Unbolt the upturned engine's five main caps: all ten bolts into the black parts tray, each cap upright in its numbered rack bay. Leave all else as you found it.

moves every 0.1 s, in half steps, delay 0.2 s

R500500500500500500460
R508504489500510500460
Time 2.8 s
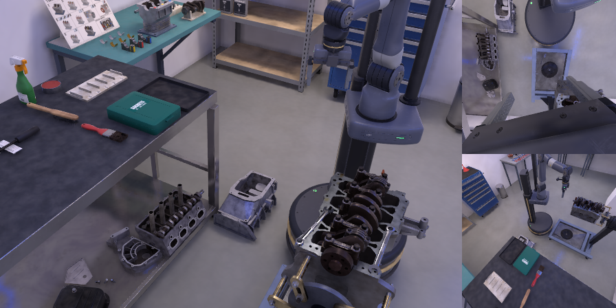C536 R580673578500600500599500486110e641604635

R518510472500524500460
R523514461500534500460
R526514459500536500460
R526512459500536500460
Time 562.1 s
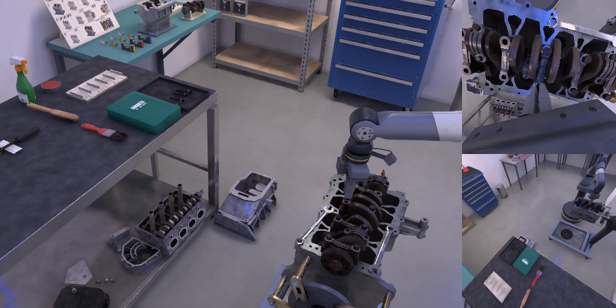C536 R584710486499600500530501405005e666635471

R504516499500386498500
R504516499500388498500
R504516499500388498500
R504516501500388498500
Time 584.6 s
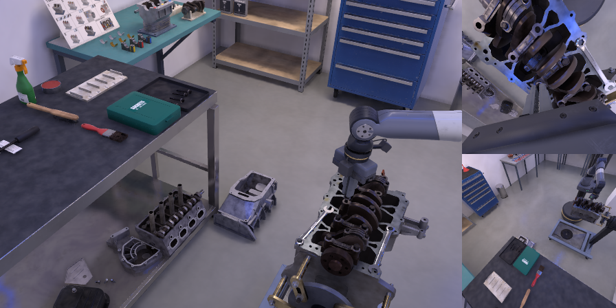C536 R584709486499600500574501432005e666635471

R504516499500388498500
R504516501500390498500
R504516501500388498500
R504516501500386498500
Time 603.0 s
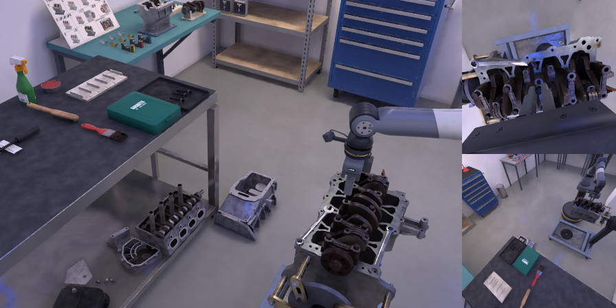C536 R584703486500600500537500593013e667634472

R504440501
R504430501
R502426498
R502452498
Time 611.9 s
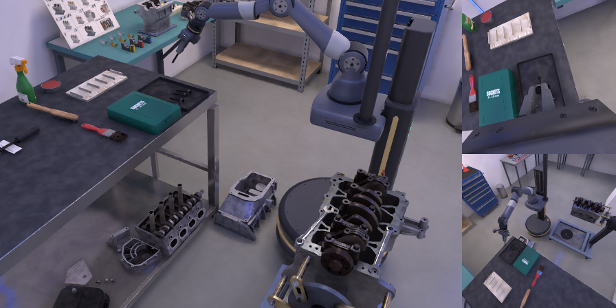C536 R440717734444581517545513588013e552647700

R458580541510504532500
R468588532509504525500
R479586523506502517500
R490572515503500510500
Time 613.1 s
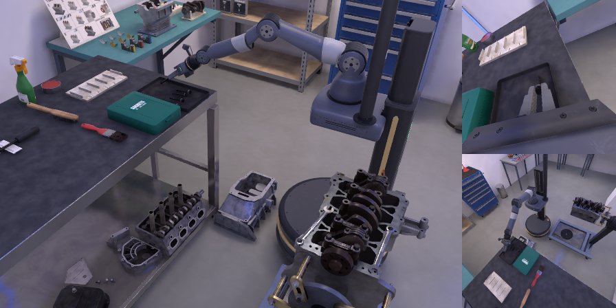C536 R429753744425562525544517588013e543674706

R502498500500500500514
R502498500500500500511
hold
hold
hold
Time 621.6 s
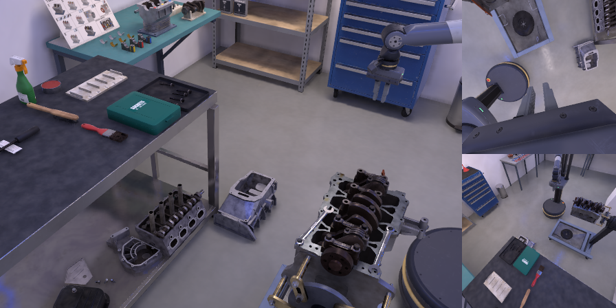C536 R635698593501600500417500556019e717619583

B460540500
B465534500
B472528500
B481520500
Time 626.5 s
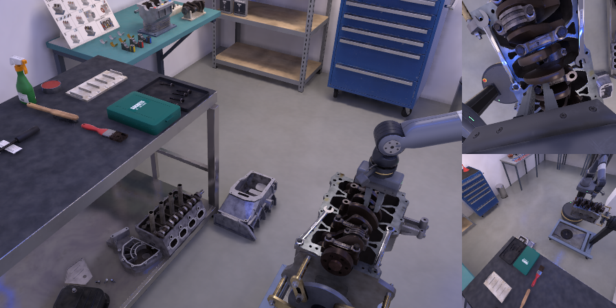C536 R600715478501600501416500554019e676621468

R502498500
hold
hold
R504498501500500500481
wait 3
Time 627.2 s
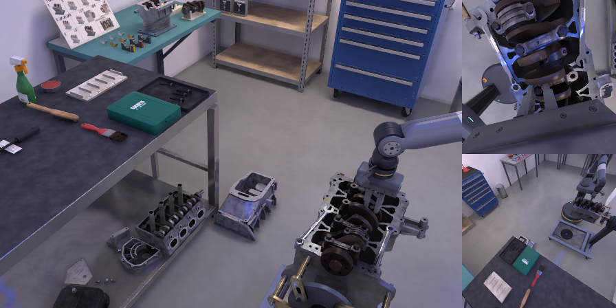C536 R600715477501600501416501554013e676621468

hold
hold
R500498502500488502500
R500498502500478502500
R500498502500476500500
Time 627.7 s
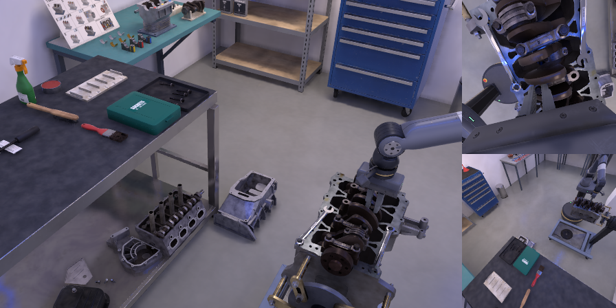C536 R600715477501600500414501552013e676621468

R500498502500476500500
R500498502500474502500
R500498502500476502500
R500498502500486500500
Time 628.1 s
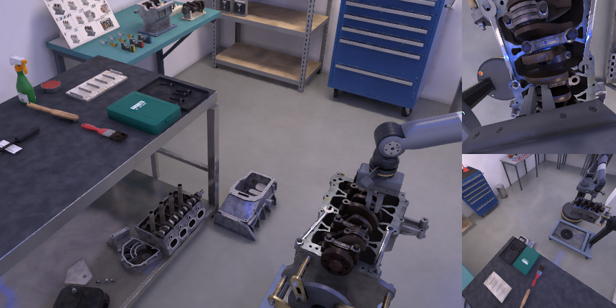C536 R600715477501600500408501538013e676621468

R500498502500494500500
hold
hold
R500498502500500502515
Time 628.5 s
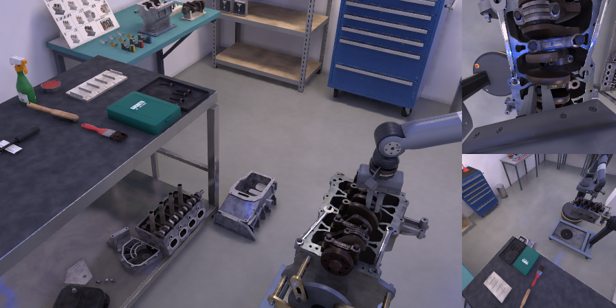C536 R600715478501600500405501530013e676621468

R500498502500500502504
R502496500
R502482500
R502468500500502500490
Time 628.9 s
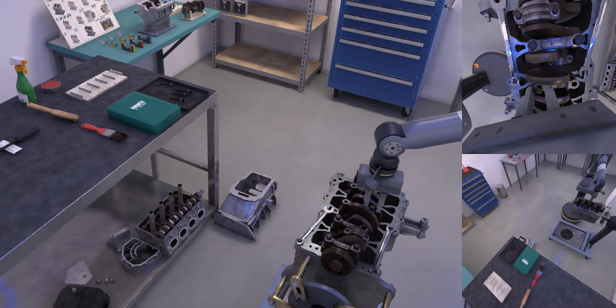C536 R600715478500600500405500530017e676621468

R502474500500516500500
R504486501500534500500
R504500501500558500500
R504500501500580500500
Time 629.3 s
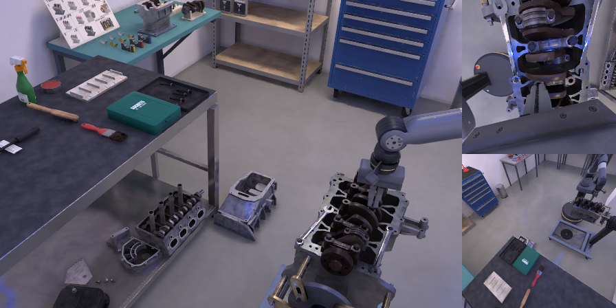C536 R600710478500600500409500542004e678620468

R504500501500590500500
R504500501502592500500
R504498501502592500500
R502498500500586500500
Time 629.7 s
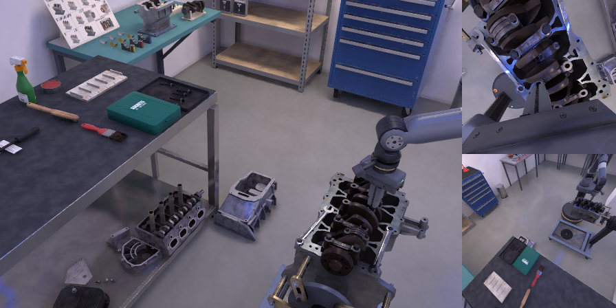C536 R600711478501600500445500583004e678620468

R502506500500554502500
R502514502
R502518500
R502520500500500500500
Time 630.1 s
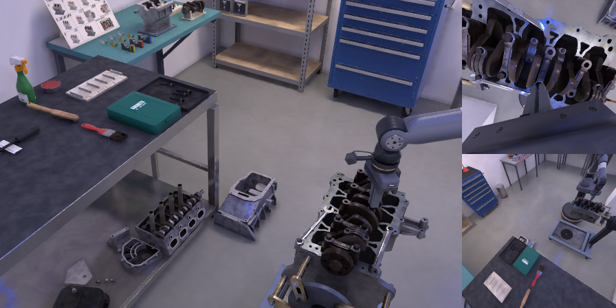C536 R600712478500600500492500600004e677620468

hold
hold
R502516500500484498500
R502516500500466498500
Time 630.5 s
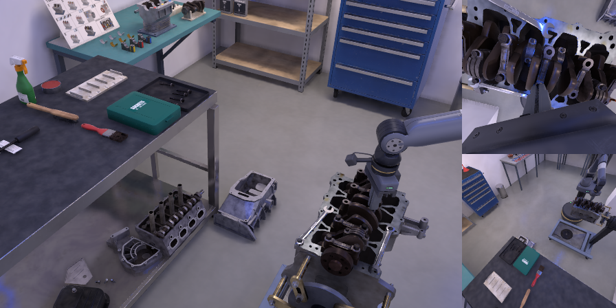C536 R600713478500600501492499600004e677620468

R502516500500446498500
R504516501500432498500
R502516500500426498500
R502516500498428498500
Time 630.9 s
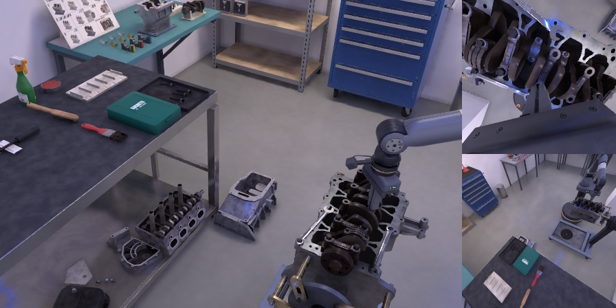C536 R600713478500600501464499593004e677620468

R502516500498454500500
R502516500500482500500
hold
hold
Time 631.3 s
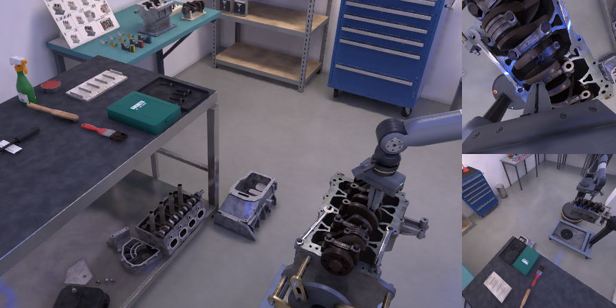C536 R600713478500600501430499571003e677620468

R502516500500484498500
R502516500500464498500
R502516500498434498500
R502516500498408498500
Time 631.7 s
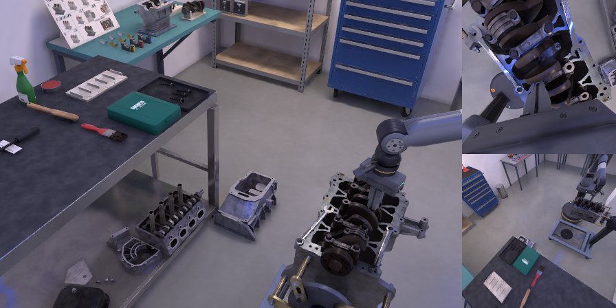C536 R600713478500600501424499566003e677620468

R502516500500398498500
R502516500500394500500
R502516500500394498500
R504516501500396498500
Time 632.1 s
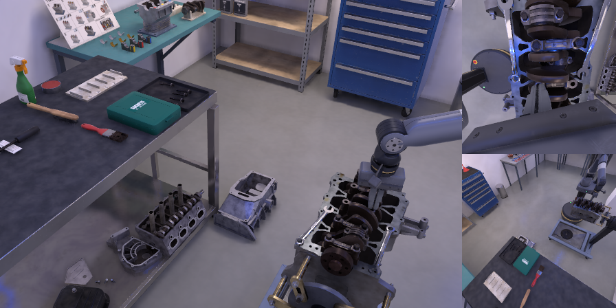C536 R600713478500600501400500505003e677620468

R504516501498394498500
R504516499498394498500
R504516499500392498500
R502516500500394498500
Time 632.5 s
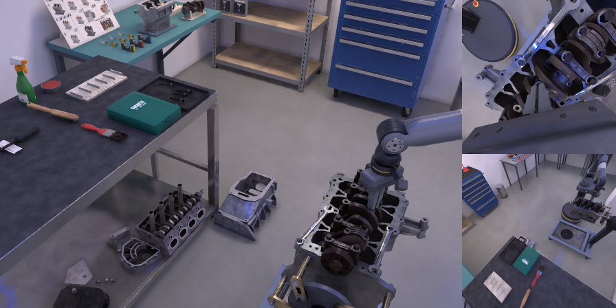C536 R600713478500600500424500434004e677620468

R502516502500394498500
R502516502500394498500
R502516500500394498500
R500516500500394498500
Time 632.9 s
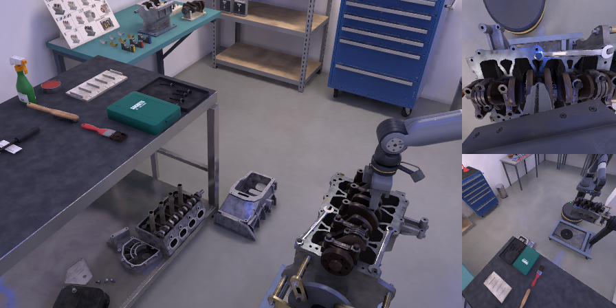C536 R600713478500600500502500400004e677620468

R500516498500394498500
R500516498500396498500
R500514500498394498500
R500514498498394498500
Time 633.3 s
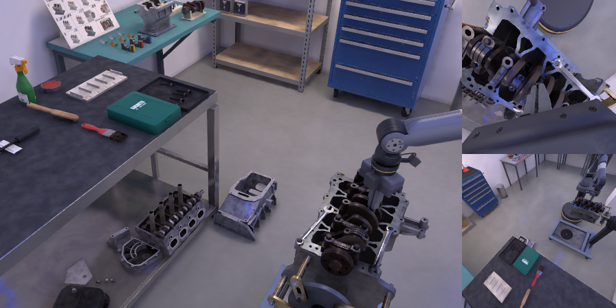C536 R600712478500600501571501430003e677620468

R502514498500394500500
R502514498500394500500
R502514498498394498500
R502514498498394498500
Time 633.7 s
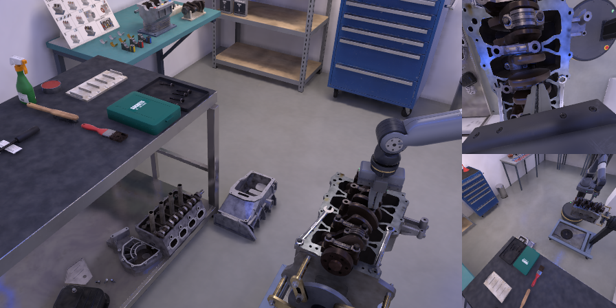C536 R600712478500600501600500500003e677620468

R502514498500396498500
R504514499500394498500
R504514499500394498500
R504514499498404498500
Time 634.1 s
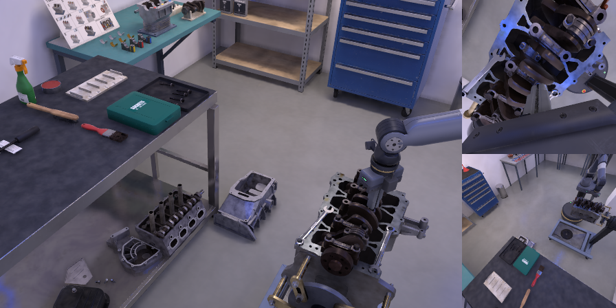C536 R600712478500600501571499571003e677621468

R504514499498436498500
hold
hold
hold
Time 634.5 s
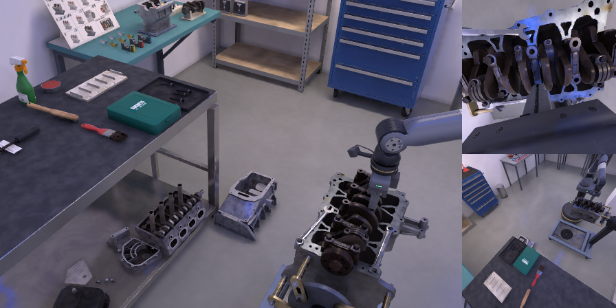C536 R600712478500600500532500595004e677620468

R504502501
R504492501
R504490501500514500500
R502492500500534502500
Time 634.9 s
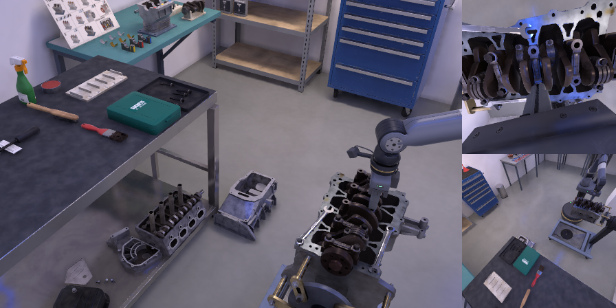C536 R600712478501600500532499595004e677620468

R502498500500566500500
R502498500500594500500
R502498500502608500500
R502498500502610500500
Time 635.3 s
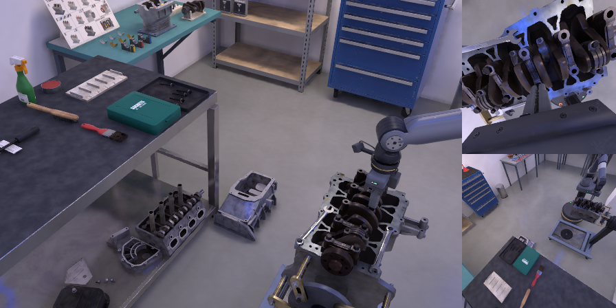C536 R600711478501600500571499571004e678620468

R502500500500608500500
R502500500500608500500
R504498501500610500500
R504498501502610502500
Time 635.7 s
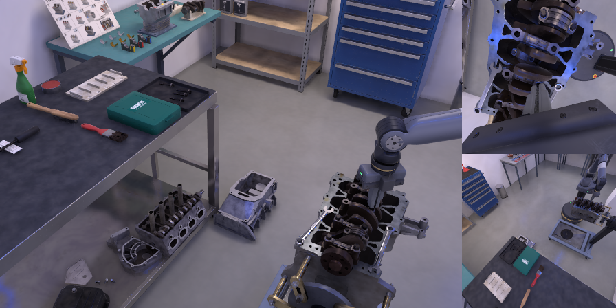C536 R600711478501600500600499496004e677620468

R502500502502610502500
R502500500500608500500
R502498500500610500500
R504498503500612500500
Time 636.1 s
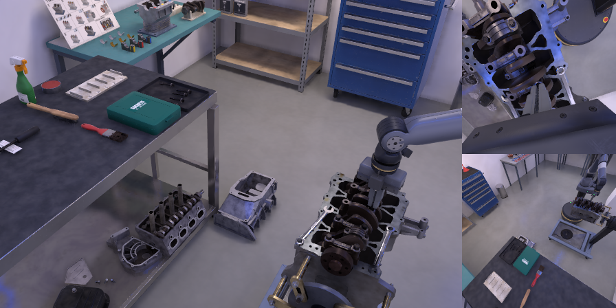C536 R600711477501600501558500418004e678620468

R504498501500610500500
R502500500500608502500
R502500500502608502500
R502498500500610500500
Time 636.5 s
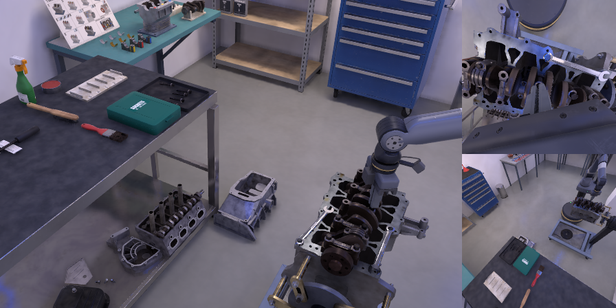C536 R600711477501600500490500401004e678620468

R502498500500608500500
R502500502500610500500
R502500500500612500500
R502498500502610502500
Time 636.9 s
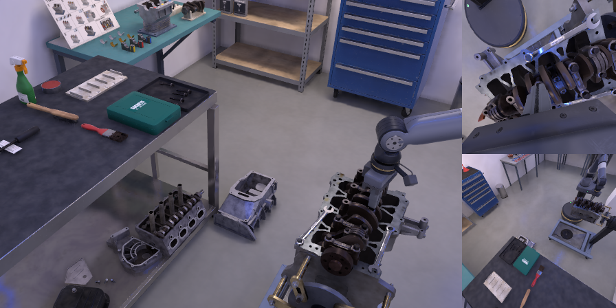C536 R600711478501600500414501449004e677620468

R502498500502608502500
R502498500500610500500
R502498502500608500500
R502500500500608502500
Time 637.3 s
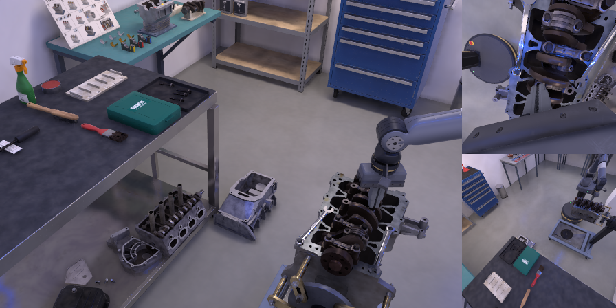C536 R600711477501600500402501518004e677620468

R504498501502610502500
R504498501500610500500
R502498500500608500500
R502500502500602500500
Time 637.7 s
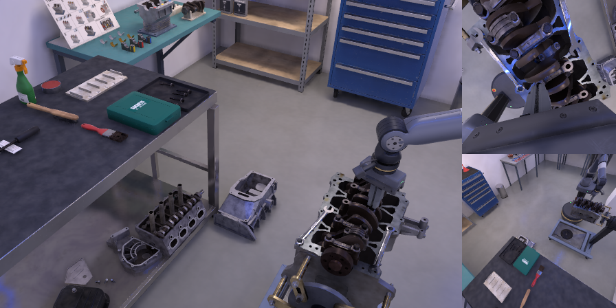C536 R600711477501600500446500584004e678620468

R502504500502564500500
R502510500502522500500
R502514500500504500500
R502514502
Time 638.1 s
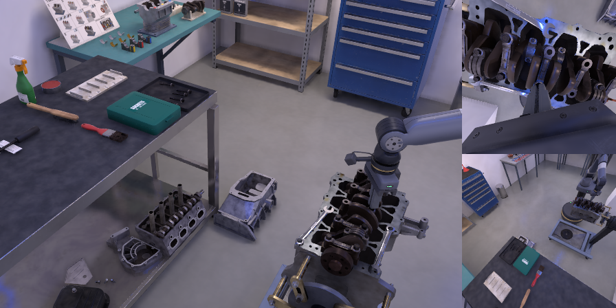C536 R600712477501600501492499600004e677620468

R502516502
hold
hold
R502516502500484500500
R502516502500464500500
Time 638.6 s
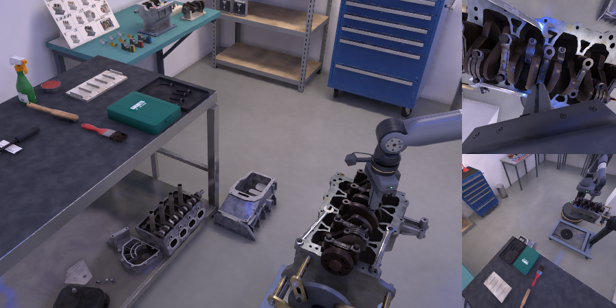C536 R600712477500600500492500600004e677621468

R502514500500432498500
R502514500500404498500
R502514500500390498500
R502514502500390500500
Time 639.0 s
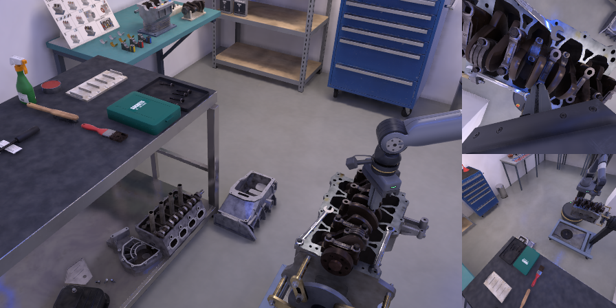C536 R600712478500600501448500586004e677620468

R502514502498388498500
R502514502498388498500
R502514500500388498500
R502514500500388500500
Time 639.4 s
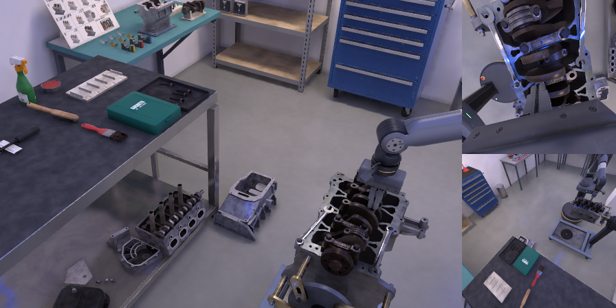C536 R600712478500600500405500531004e677620468

R502514500498390498500
R502514500498390498500
R502516500500388498500
R502516500500388498500
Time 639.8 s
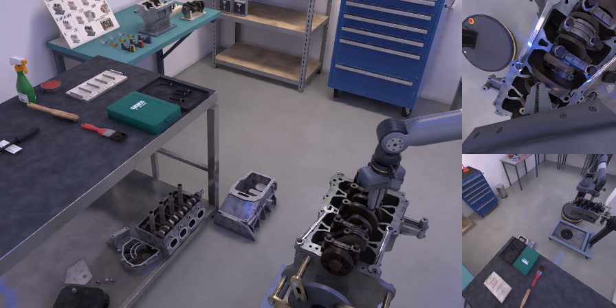C536 R600712478500600500413500452004e677620468

R502516500500390498500
R502516500498390498500
R502516500498388498500
R502516500500388498500
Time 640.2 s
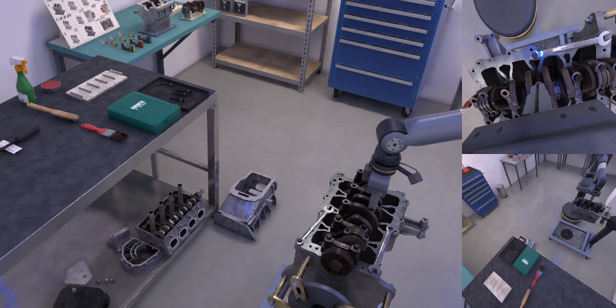C536 R600712478500600500486500401004e677620468

R502516500500388498500
R502516500500388498500
R502516500500388498500
R502516500500388498500
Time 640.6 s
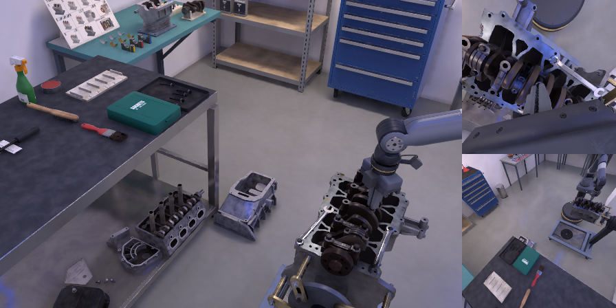C536 R600712478500600500555500416004e677620468

R504516501500390498500
R504516501500388498500
R504516499498388498500
R502516498498386498500
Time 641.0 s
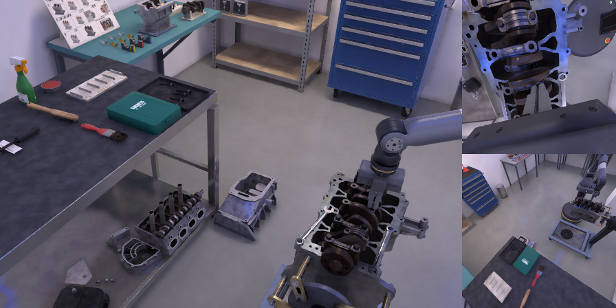C536 R600712478500600501598500482004e677620468

R504516501500388498500
R504516501500388498500
R504516501500390498500
R504514501498396498500
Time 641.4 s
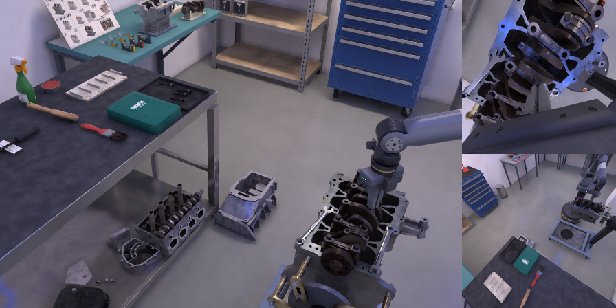C536 R600712478500600501580500561004e677620468

R504514501498434498500
R504516501500474500500
hold
hold
